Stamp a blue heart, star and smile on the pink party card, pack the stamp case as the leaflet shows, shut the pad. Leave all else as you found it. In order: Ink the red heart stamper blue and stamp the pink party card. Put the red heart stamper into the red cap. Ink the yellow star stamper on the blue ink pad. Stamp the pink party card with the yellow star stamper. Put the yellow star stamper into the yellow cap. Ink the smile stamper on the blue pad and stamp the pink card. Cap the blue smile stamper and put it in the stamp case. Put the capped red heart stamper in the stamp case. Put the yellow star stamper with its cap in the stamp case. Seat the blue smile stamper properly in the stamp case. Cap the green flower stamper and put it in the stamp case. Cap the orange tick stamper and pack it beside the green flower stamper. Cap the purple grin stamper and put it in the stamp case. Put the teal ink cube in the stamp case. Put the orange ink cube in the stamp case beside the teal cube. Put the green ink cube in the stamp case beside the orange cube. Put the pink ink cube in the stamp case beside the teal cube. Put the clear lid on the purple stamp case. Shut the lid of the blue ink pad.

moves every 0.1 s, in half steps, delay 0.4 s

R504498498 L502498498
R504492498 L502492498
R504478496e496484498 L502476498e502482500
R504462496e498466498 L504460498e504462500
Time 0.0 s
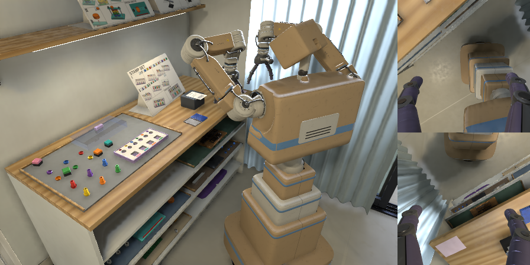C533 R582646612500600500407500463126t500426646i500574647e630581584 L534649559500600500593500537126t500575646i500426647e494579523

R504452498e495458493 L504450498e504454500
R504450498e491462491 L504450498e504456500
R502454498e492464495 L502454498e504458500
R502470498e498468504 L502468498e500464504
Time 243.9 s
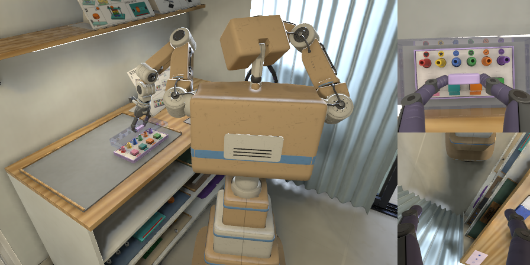C533 R572632564500600500401500513126t500426646i500574647e598568516 L423677540473595518554500584044t500531646i500470646e482576544

L502518498
L502512496
L504506498
L506502499
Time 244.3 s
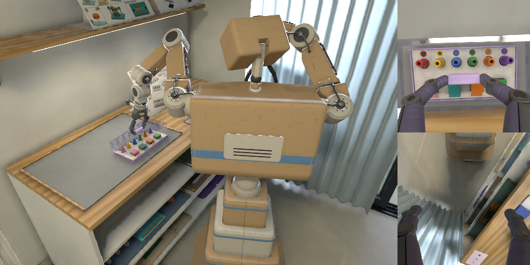C533 R571632564500600500401500513126t500426646i500574647e598568516 L421682540480596517554497584044t500531646i500470646e473579545

L508500499500500502500
L508500497
L508502497502500504500
L506506497501500506500
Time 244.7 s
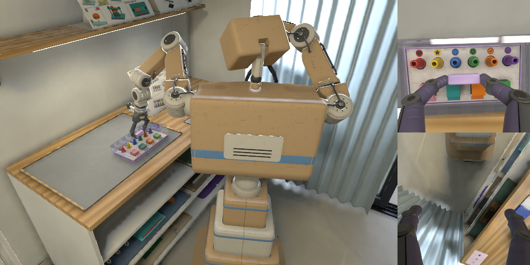C533 R572632564500600500401500513126t500426646i500574647e598568516 L422685540480596517554496584044t500531646i500470646e472581546

L504506498501500506500
L504506498501500506500
L504504496501500506500
L502502496
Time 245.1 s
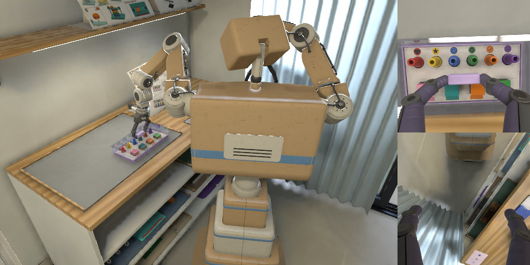C533 R572632564500600500401500513126t500426646i500574647e598568516 L423686540477596517554497584044t500531646i500470646e475583548

L502500498500500502500
hold
hold
L500500498
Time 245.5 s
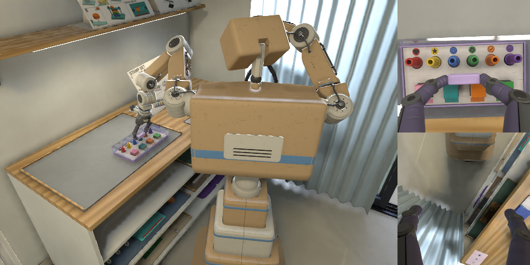C533 R572632565500600500401500513126t500426646i500574647e598568516 L423688540473595518554499584044t500531646i500470646e477586549

L500504498
L500506498
L500508496
L500510496
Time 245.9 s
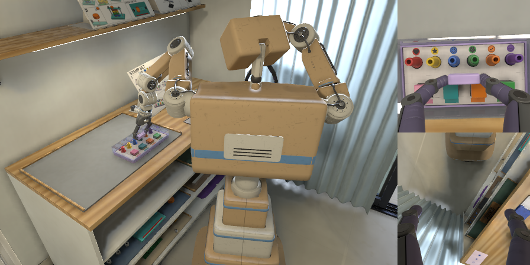C533 R572632564500600500401500513126t500426646i500574647e598568516 L423688540473595518554500584044t500531646i500470646e478587549

L500510498
Li500524493
hold
L500502498
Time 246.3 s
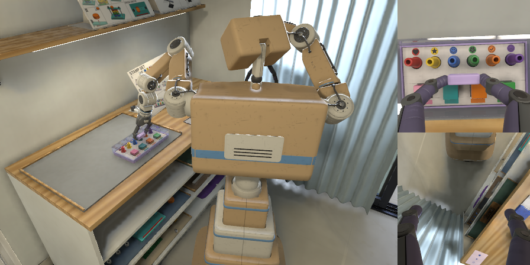C533 R572632564500600500401500513126t500426646i500574647e598568516 L423689540472594518554500584044t500531645i500470646e477587550

L500496496
L500496496
hold
hold
Lt500487497i500519495
